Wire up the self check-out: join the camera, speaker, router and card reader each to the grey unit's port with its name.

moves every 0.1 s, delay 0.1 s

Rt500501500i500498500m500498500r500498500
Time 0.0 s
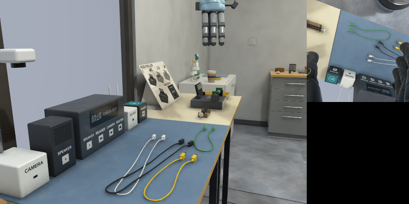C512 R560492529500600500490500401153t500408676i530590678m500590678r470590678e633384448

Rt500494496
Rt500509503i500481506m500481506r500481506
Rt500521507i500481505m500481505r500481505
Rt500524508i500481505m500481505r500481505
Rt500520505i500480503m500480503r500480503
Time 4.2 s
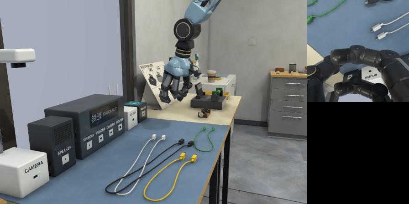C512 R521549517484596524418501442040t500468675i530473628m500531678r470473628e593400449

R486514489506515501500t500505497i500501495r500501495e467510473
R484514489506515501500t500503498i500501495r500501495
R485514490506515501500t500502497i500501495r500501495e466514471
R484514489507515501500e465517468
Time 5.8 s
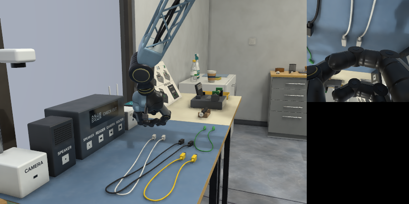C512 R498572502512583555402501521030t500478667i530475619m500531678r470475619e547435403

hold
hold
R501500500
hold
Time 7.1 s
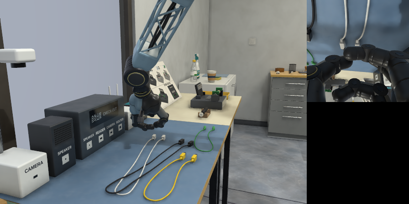C512 R498572501514582555403501524030t500478667i530491645m500531678r470475619e546436402

Ri500512510
Ri500513509
Ri500513509
Ri500514508
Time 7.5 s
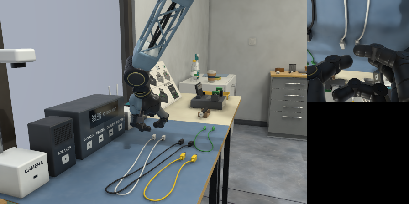C512 R498572501514582555403501524030t500478667i530505658m500531678r470475619e546436402

Ri500515507
Ri500515507
Ri500516506
Rt500500501i500516505
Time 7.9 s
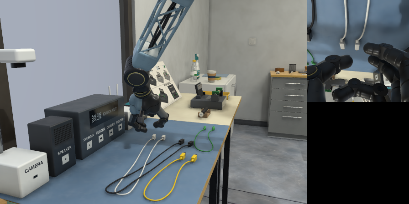C512 R498572501514582555403501524030t500478667i530523667m500531678r470475619e546436402

Rt500497503i500517504
Rt500491507i500517503
Rt500491507i500517502
Ri500518501
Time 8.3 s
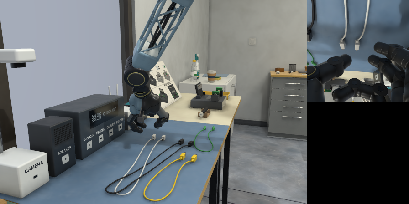C512 R498572501514582555403501524036t500472673i530543672m500531678r470475619e546436402

Ri500518500
Ri500518499
Ri500518498
Ri500517498
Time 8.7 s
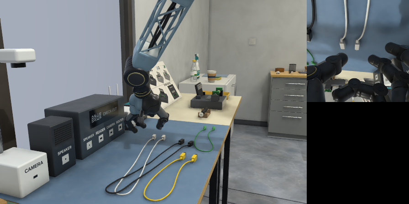C512 R498572501514582555403501524040t500468676i530562673m500531678r470475619e546436402

Ri500513499
Ri500510499
Ri500508500
Ri500507500
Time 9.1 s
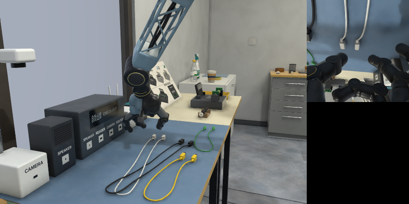C512 R498572501514582555403501524040t500467676i530581671m500531678r470475619e546436402

Ri500506500
Ri500506500
Ri500506500
Ri500506499
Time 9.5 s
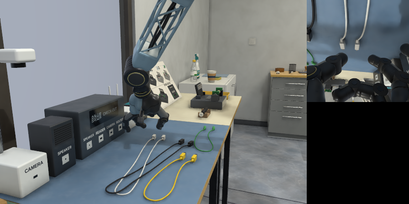C512 R498572501514582555403501524040t500467676i530589671m500531678r470475619e546436402

Ri500507499
Ri500507499
Ri500506499
Ri500507498
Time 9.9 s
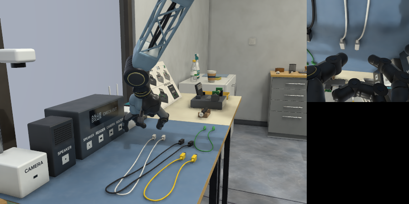C512 R498572501514582555403501524040t500467676i530598670m500531678r470475619e546436402

Ri500507498
Ri500507498
Ri500507497
Ri500507497
